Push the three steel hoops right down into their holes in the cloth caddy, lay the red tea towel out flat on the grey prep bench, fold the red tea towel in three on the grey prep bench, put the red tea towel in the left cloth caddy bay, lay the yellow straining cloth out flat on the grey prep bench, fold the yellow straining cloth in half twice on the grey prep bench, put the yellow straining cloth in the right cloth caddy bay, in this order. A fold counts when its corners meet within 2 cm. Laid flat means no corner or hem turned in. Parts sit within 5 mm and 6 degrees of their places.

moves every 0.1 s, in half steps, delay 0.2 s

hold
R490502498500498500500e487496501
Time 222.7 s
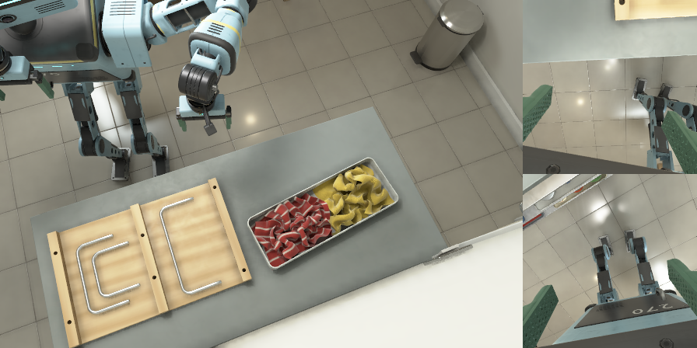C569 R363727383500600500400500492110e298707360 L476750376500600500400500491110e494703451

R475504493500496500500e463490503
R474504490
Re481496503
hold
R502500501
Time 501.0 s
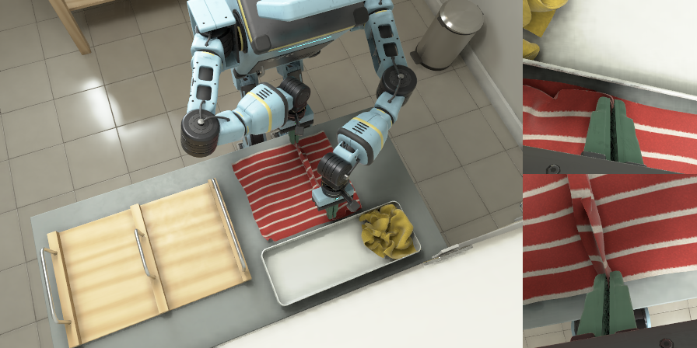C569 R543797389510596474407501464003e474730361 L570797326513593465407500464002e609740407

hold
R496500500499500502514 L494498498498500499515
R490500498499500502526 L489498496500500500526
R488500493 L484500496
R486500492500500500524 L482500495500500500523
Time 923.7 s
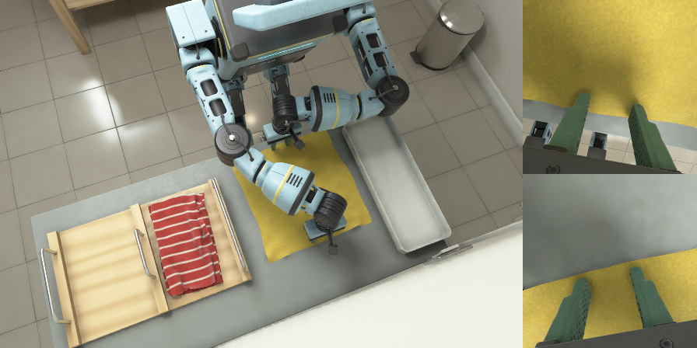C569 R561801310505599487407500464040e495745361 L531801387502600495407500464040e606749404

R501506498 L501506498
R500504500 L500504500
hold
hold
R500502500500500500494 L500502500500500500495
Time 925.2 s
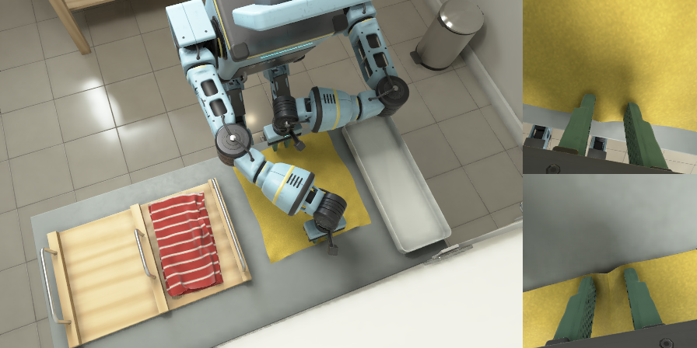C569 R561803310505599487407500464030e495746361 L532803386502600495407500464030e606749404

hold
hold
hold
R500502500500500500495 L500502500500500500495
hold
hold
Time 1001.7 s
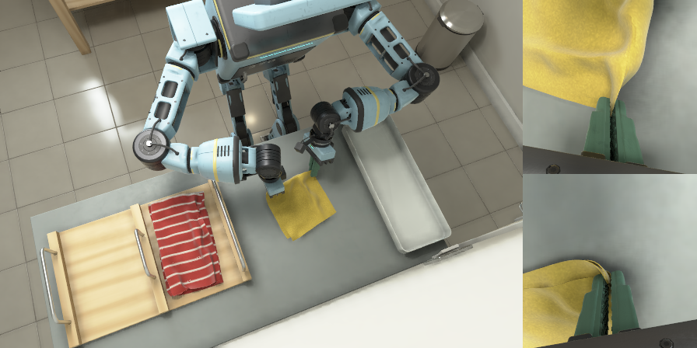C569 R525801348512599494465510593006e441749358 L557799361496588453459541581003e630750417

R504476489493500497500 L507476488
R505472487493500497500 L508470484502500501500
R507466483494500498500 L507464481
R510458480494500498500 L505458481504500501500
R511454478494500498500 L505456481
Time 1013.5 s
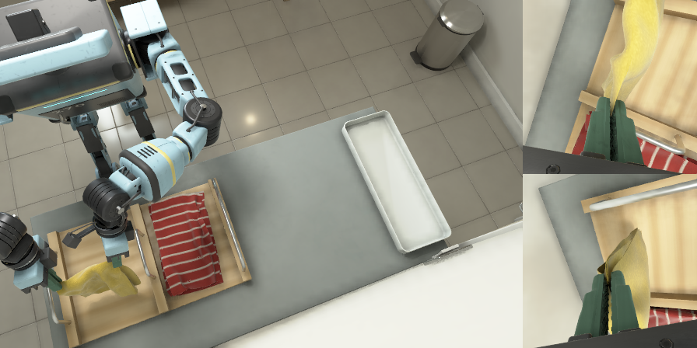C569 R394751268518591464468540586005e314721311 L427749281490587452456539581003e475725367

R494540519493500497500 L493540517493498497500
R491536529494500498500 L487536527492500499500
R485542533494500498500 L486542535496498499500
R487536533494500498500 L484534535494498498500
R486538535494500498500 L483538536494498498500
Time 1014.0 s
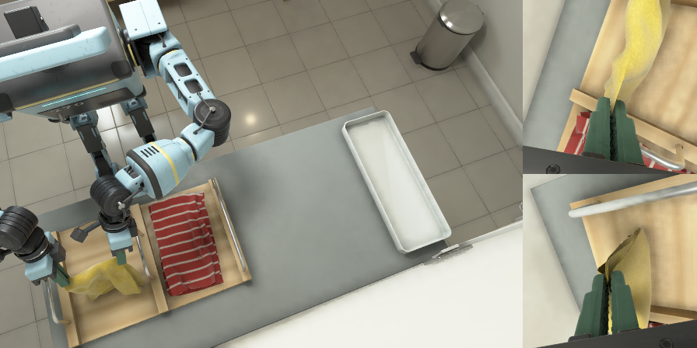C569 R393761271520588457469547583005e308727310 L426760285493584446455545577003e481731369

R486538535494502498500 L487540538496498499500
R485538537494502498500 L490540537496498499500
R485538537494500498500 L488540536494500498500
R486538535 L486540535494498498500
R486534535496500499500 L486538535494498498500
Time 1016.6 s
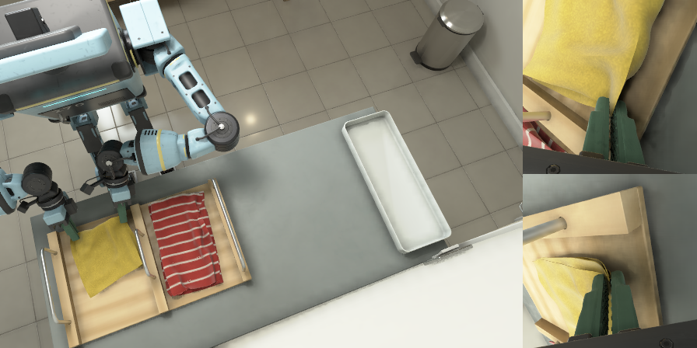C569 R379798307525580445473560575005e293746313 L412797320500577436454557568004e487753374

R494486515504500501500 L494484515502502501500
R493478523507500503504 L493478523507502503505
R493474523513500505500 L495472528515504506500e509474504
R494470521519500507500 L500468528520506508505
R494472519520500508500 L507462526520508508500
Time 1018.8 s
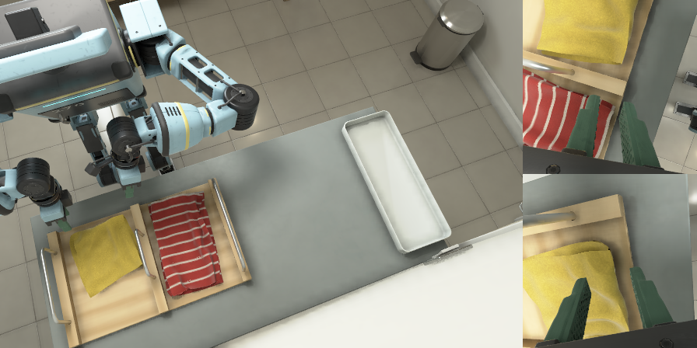C569 R378780314500596474462524589040e304732310 L422765333483593467458523588021e498735384

hold
R504504489503502503505e507494498
R509510478507502505507 Le503496503
R513512473509500506500
R515512467510498506505
R512520464514500508500
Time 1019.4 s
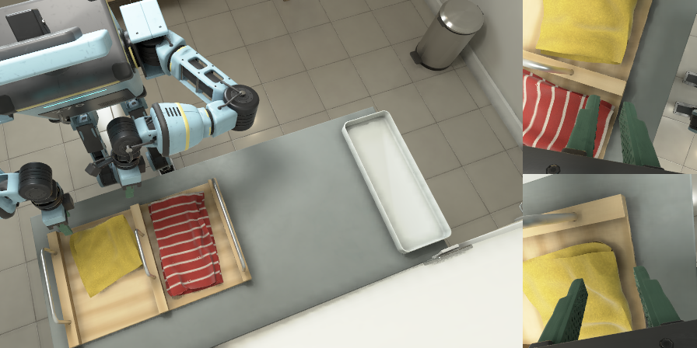C569 R379781312498597476462521590047e305731310 L422766333483593467458523588021e498736384

R513516462514500508505
R513518462512500507500
R514520465512500507503
R511524468510500506500
R508528469507500505500
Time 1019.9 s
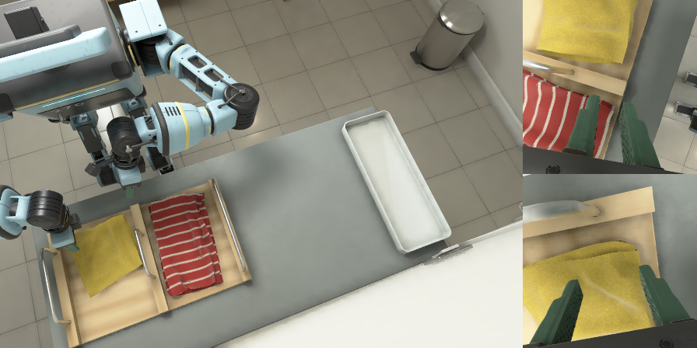C569 R383785302491599488461508592057e311734309 L422766333483593467458523588021e498735385

R507530472
R507532477
R504528480
R500524483
R499514491
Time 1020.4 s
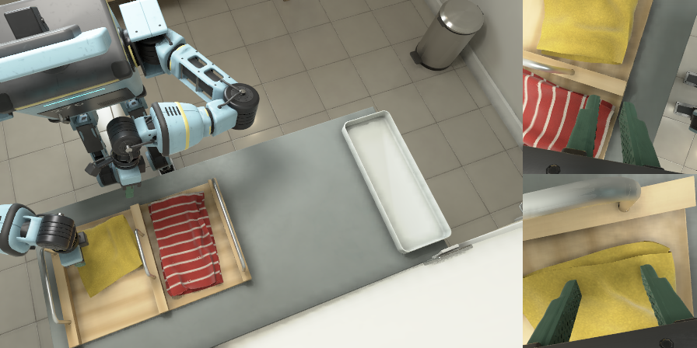C569 R385793294487599494461501592060e316738309 L422765333483593467458523588021e498735385

R501504498
hold
hold
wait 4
R501506496500500500504
R501512492
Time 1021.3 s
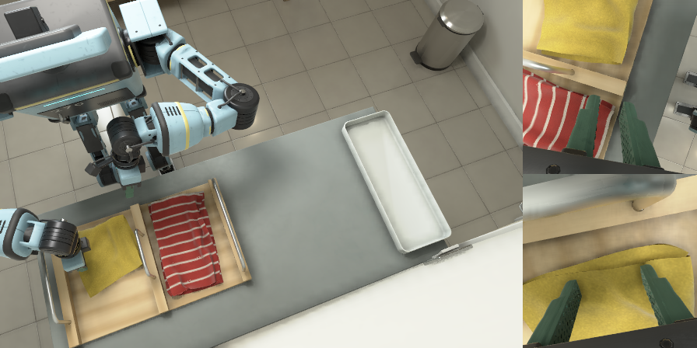C569 R385796292488599493461501592060e316739309 L422765333483593467458523588021e498735385

R503516493
R503516497
R502514501
R501510503
hold
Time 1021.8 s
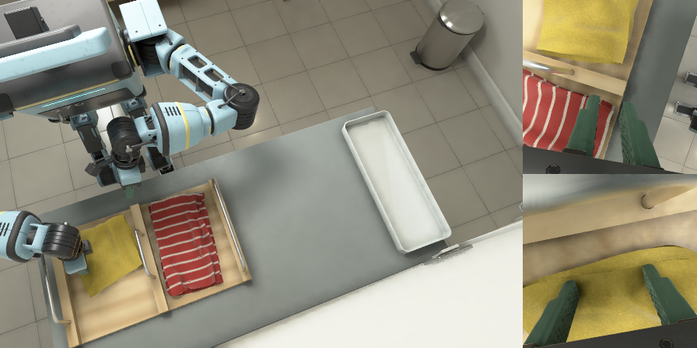C569 R386799290488599493461501592064e317741309 L422766333483593467458523588021e498735385

R499506502500500500494
R500506504500498500500
R500504504500494500494
R500504506500494500500
R500504506500494500495
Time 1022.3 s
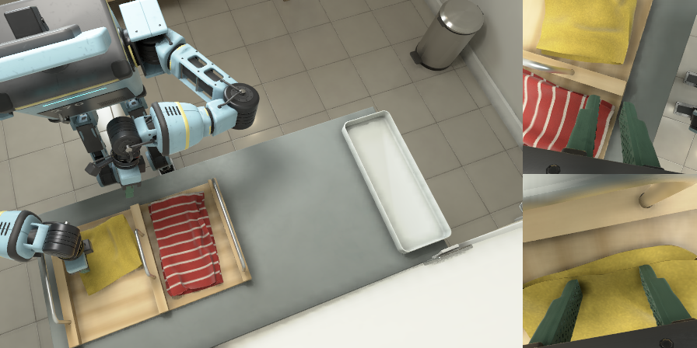C569 R386800291488599493460501592054e317741309 L422765333483593467458523588021e498735385

R499504508500492500500
R499504508500492500500
hold
hold
hold
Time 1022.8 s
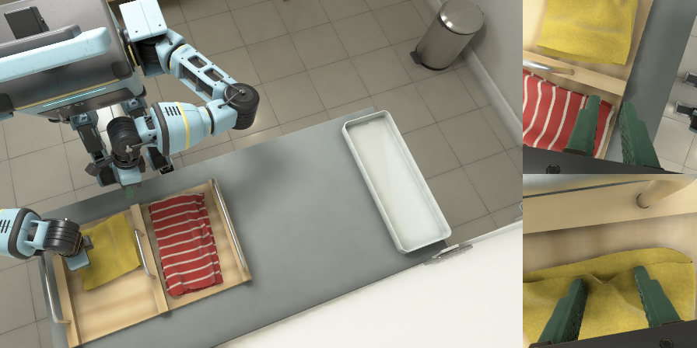C569 R386800293488599493454501589048e317741309 L422766333483593467458523588021e498735385

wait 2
R497498501
R497490501
R498476499
R500466500
R500462500
R501462496500500500505
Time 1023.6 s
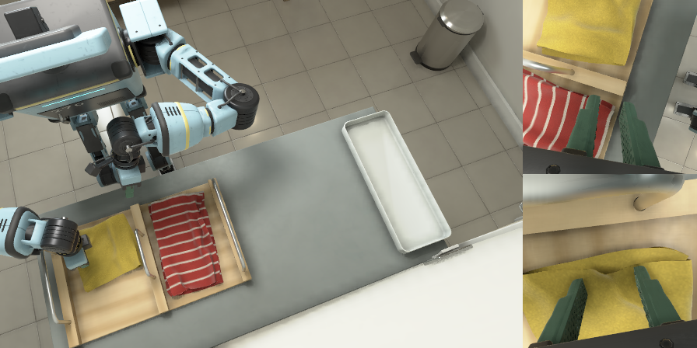C569 R386796293488599493454501589048e316740309 L422765333483593467458523588021e498735385

R505472487500502500500
R510482476500504500500
R516486459500506500500
R521484448500508500505
R523482442500510500500 L502500501
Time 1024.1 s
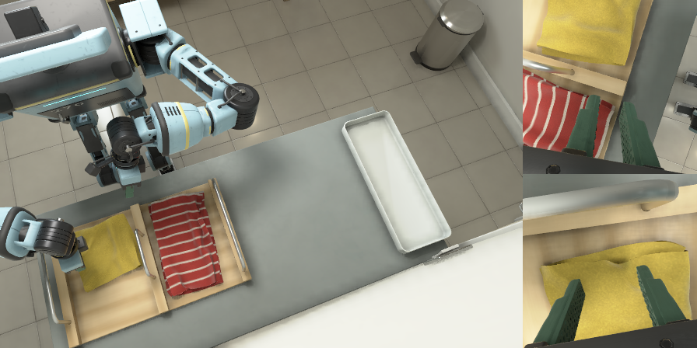C569 R387789289488599493456501590053e318736309 L422765333483593467458523588021e498735385

R523482442500510500500
R517486457500506500500
R509490471500504500500
R504494484
R502498494500502500505
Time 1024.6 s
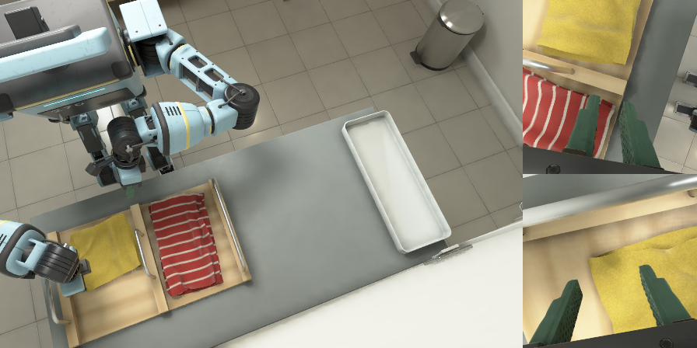C569 R393784276487599495463500593058e328734310 L423765333483593467458523588021e498735385

hold
hold
R500500500498500499497
hold
hold
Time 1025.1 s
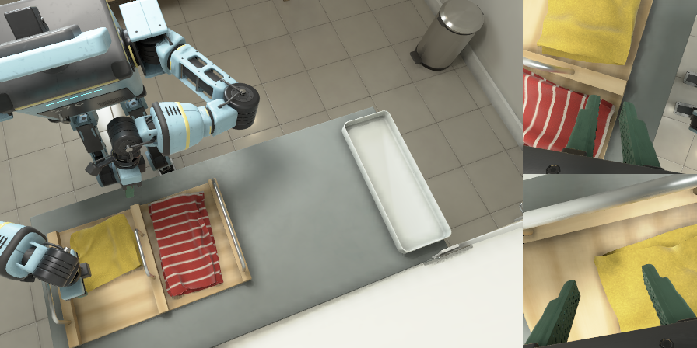C569 R393784274487599495464500593063e330734310 L423765333483593467458523588021e498735385

R515504506501498496491
R530508512504498489474
R541508516507500481500 L500500500
R547508517509500478479
R553510519510500476500
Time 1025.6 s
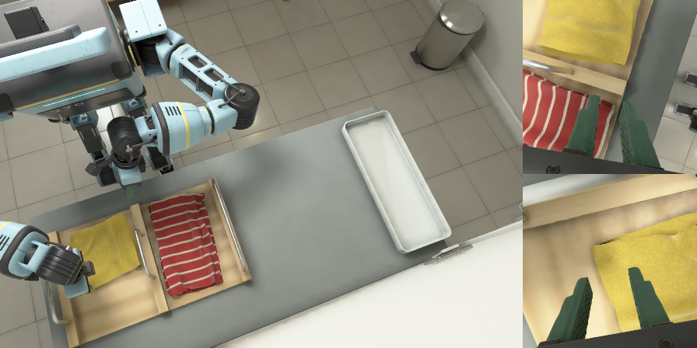C569 R396785275491600496463501593037e331735310 L423765333483593467458523588021e498735385

R554510521510500476480
R554510521510500474500
R551514518510500474500
R549520517510500474500
R548524519510500474500
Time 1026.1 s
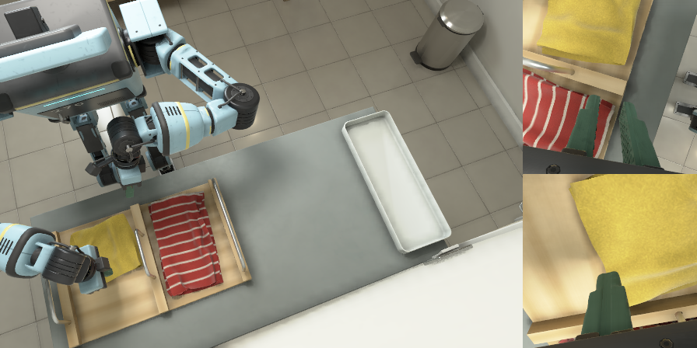C569 R410787281514599505463500593000e333740310 L423765333483593467458523588021e498735385

R540528518510500476500
R533530515507500481500
R522530509504500489500
R515528506
R510520502
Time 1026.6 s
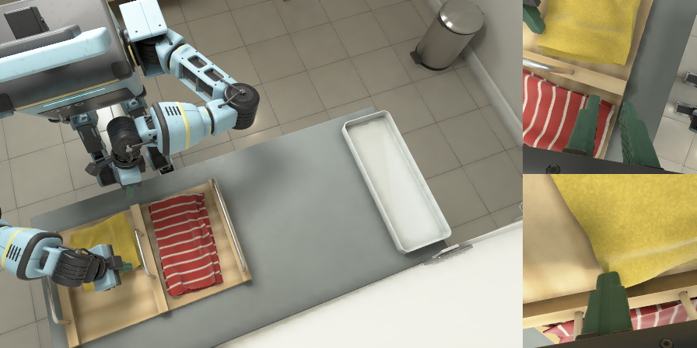C569 R423795286535592514463500593000e333749311 L422765333483593467458523588021e498735385

R510510502
R511502504
R511500504
R512500503
R512502503
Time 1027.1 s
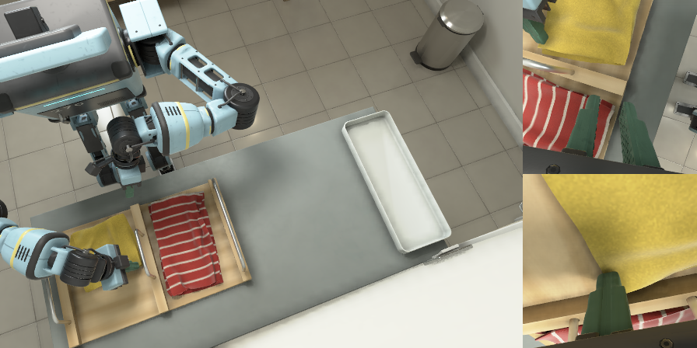C569 R426798287536592514463500593000e336751312 L423765333483593467458523588021e498735385

R509502504
R507500503
R504500501
hold
R498492499
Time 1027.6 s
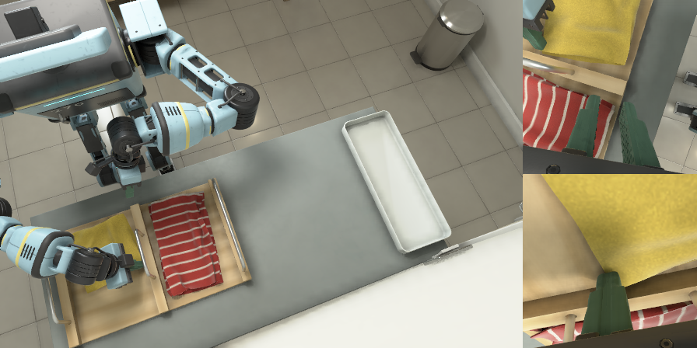C569 R428798288536592514463500593000e338751312 L423765333483593467458523588021e498735385

R496480499
R488468497
R478460496499500502500
R462446493495500513500
R448438490490500524500
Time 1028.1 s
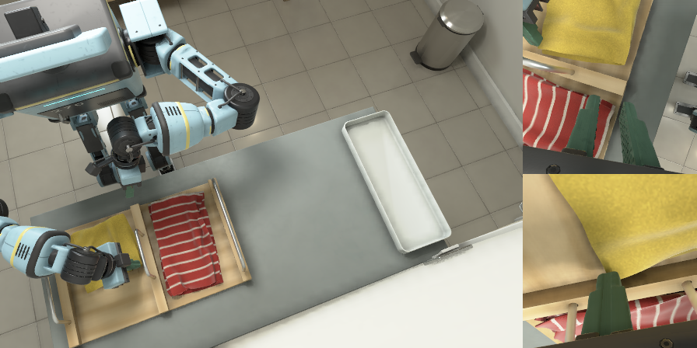C569 R427794287536592514464500593000e337749312 L423765333483593467458523588021e498735385

R444438491489500528500
R445450491490500524500
R466472493494500515500
R488492497500500506500
R500500500
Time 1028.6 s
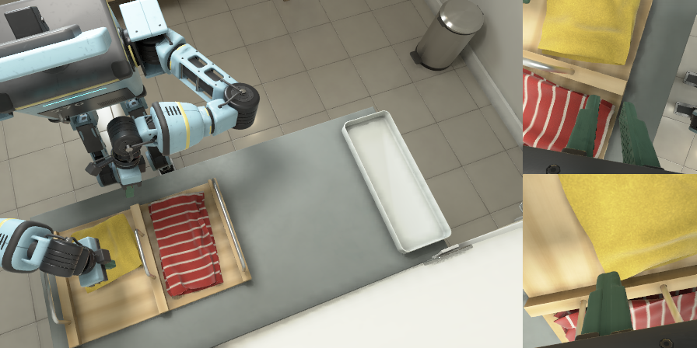C569 R413779285518598506464501593000e333738310 L423765333483593467458523588021e498735385

hold
R497500501500500500514
R485508505499500504511
R473514509497500507527
R463520513496498511500
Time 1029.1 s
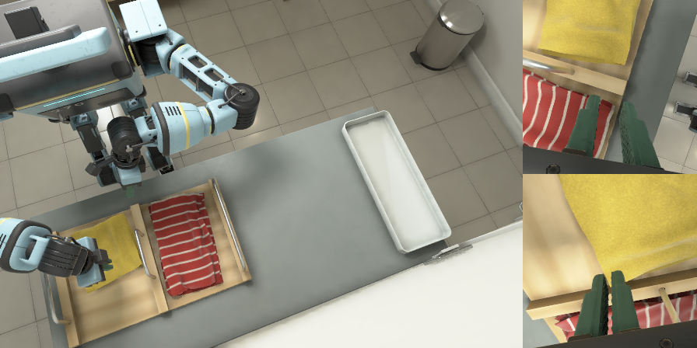C569 R412778285516599506464500593013e333736310 L423765333483593467458523588021e498735385

R455522515495498513540
R450522517493498512500
R446524517494498515533
R445528515494498515500e465498497
R450528512494498515500
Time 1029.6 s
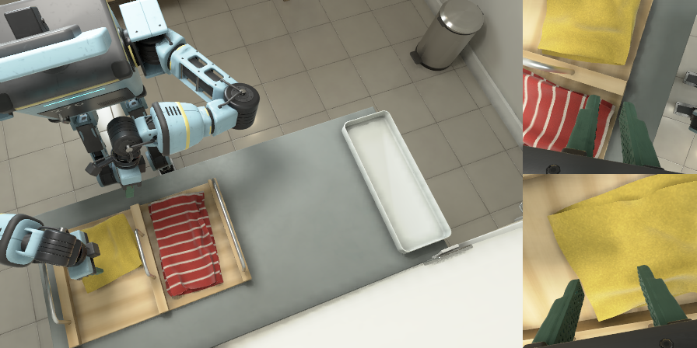C569 R400784289505600501462501593061e325738309 L423765333483593467458523588021e498735385

R456530508494500515500
R464532503494500515500
R472534500494500515500
R479532498496500511500
R489528500
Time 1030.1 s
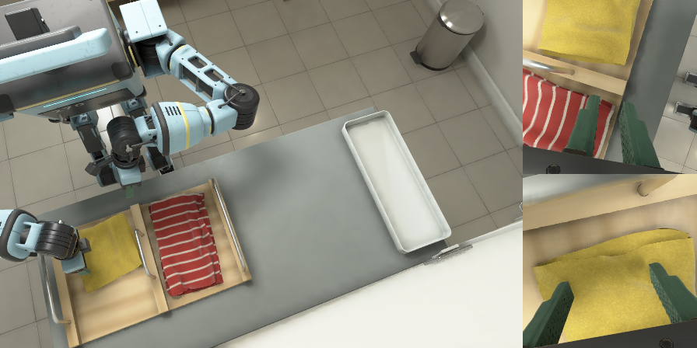C569 R389792291493600496461501592076e317738309 L423765333483593467458523588021e498735385

R497524501
R500518500
R500512500
R500510500
R501510498
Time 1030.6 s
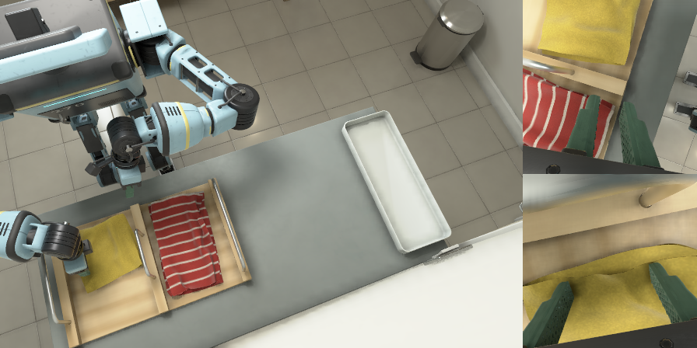C569 R386799291488599494461501592076e317741309 L423765333483593467458523588021e498735385

hold
R500506500500500500496
R500506500500498500500
R499504502500496500494
R500504504500494500500
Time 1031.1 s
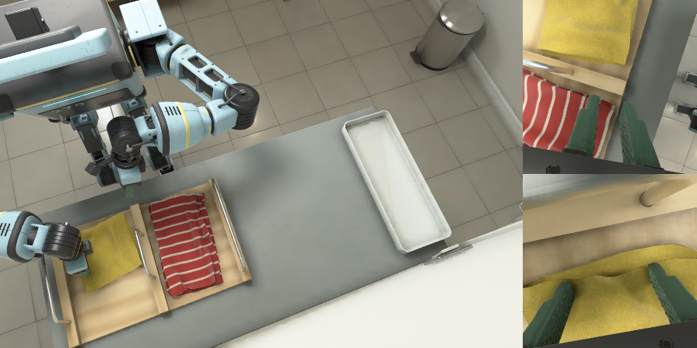C569 R386800291488599494461501592075e317742309 L422765333483593467458523588021e498735384

R500504504500494500500
hold
hold
R499504502
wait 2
R499498502
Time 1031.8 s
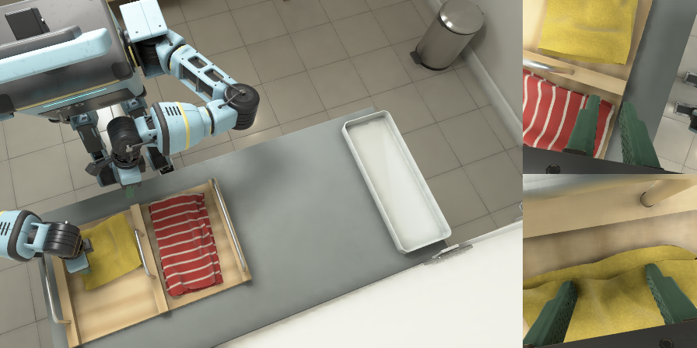C569 R386800291488599494458501591069e317742309 L423765333483593467458523588021e498735385

R501488503
R500476500
R500466500
R500460500
R501460498
R504470489
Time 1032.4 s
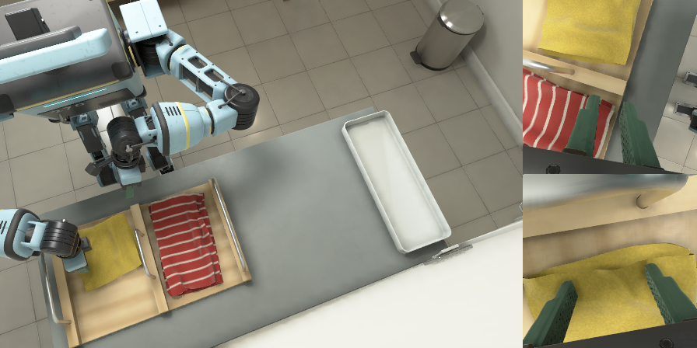C569 R386795292488599494458501591069e317740309 L423765333483593467458523588021e498735385

R511476478499502502500
R516476470500504500500
R521472463500506500500
R521470459500506500500
R521470459500506500500
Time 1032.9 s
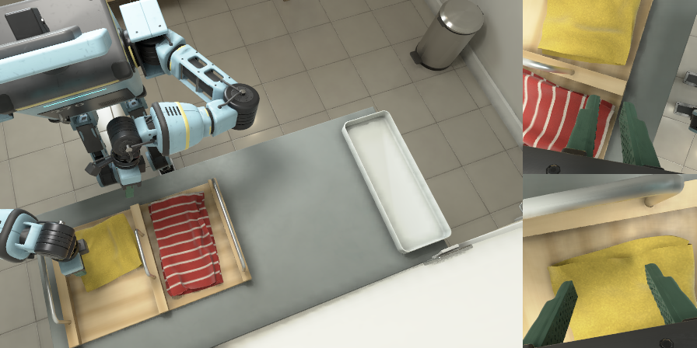C569 R388787288488599494459501591069e320736309 L423765333483593467458523588021e498735384

R516476465
R511484477500502500500
R505492487
hold
hold
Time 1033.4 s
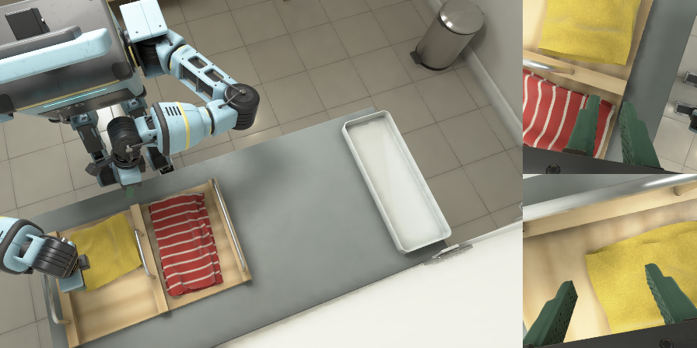C569 R393780279487599495463500593069e329732310 L423765333483593467458523588021e498735384

hold
R499488502 L507494498499496502500
R499472504499500497500 L513488499501494503504
R497462507497500497500 L520482499502490501500
R496458511498500495503 L522480498502486501500
R495448513498500493500 L525476497504482501500
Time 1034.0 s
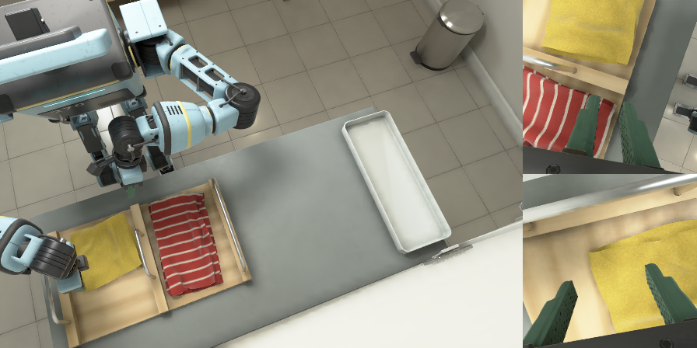C569 R393778278488599495463500593069e329731310 L423765333482593467456523587021e499735385

R492440514497500492494 L531474497504480501500
R491442518497500492500e473464504 L536474497503478503500
R490448520497500492500e473454509 L539476498503478503500e506496511
R490462520 L543482500503474503500e515486523
R488472519497500497500 L546488499502470505500
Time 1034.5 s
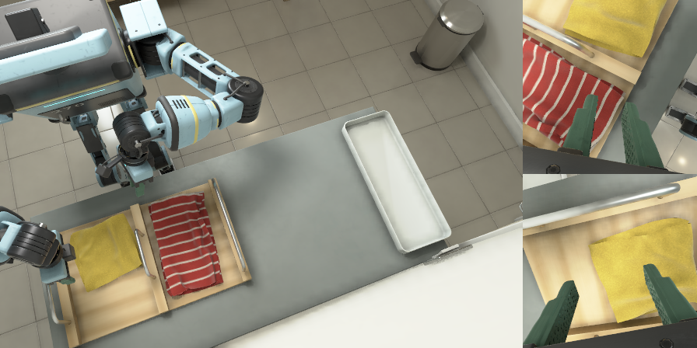C569 R391762282495599491464506593066e323724310 L432758332486593467441519579025e501731389

R484482518497498497500 L551494496500468504500
R480492518497500497500 L555500498500468504500
R481494516497500497503 L555500498500468504500
R483492517497500497500 L557500497500468504500
R483492517497500497496 L560500496500466506500
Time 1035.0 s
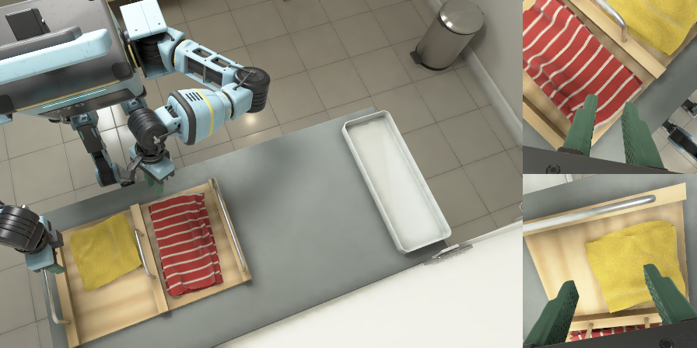C569 R387755287499599488464510593066e315718312 L445755331492593465421515560025e506730396

R481492516497500497494 L561500498500466506504
R481492516497500497500 L559502498500468504500
R483492517497500497500 L557502497500468504500e511498526
R482494519497500497500 L557502497500468504500
R480494518497500497500 L557500497500468504500
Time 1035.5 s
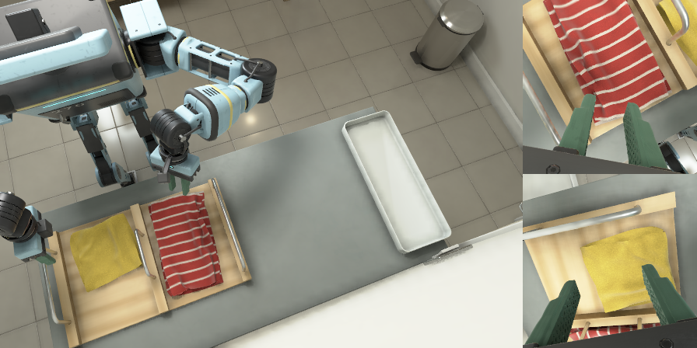C569 R383754291502599485464515592063e308718312 L460755331497593464407511535029e511732404

R480492518496500499500 L556500499500468504500
R481490516496498499503 L556498499500468504500
R481492516497500497500 L556498499500468504500
R482494519497500497495 L556500499500468504500
R480494518497500497500 L556500499500466504500
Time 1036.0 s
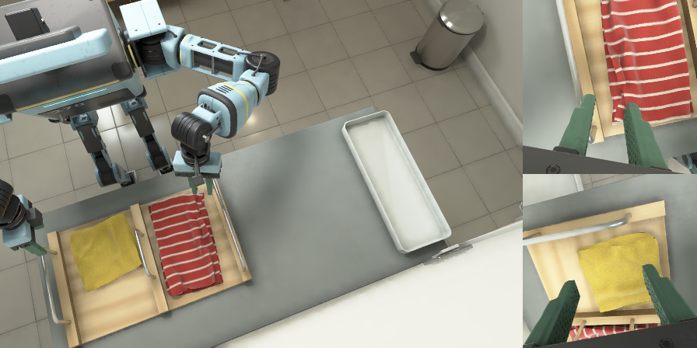C569 R377751296505598481464519591066e300717314 L477755330505593465400506502029e513732410

R483492517497500497500 L556500499500466504500
R484492513497500497500 L550500498499468504500
R487494510497500497500 L541500499499470504500e503494510
R491496507 L533500498499482502500
R493496506500500500503 L522498498
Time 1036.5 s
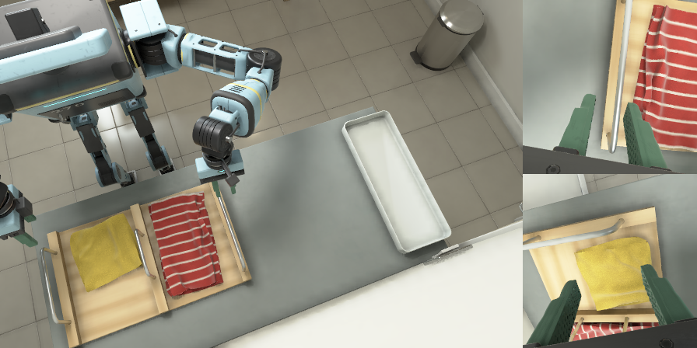C569 R372749301508597478465524591061e294717316 L492755330511594467404501471029e514733413

L512502498
R497500501500500500496 L504500500500500500500
hold
hold
hold
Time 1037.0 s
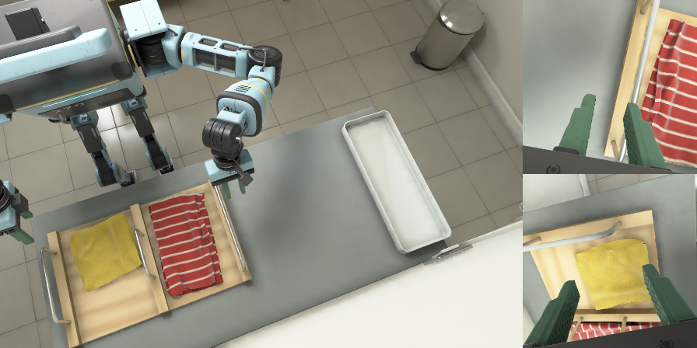C569 R371748302509597477465525590064e292717316 L497755330513594468407500464029e515732414

hold
B500501500
B500503500
B500506500
B500509500
B500513500
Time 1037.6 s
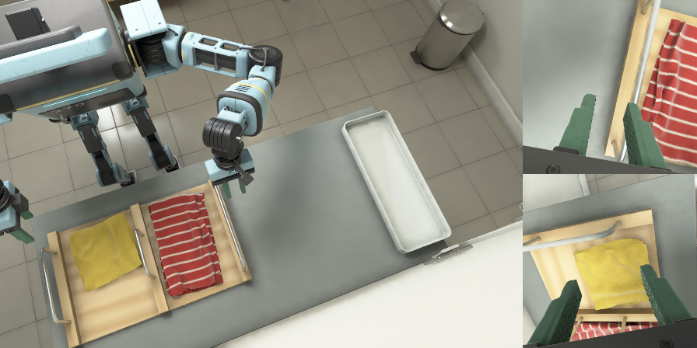C569 R371749302509597477465525590060e292717316 L498755330513594468407500464029e515732415

B500516500
B500519500
B500521500
B500524500
B500527500
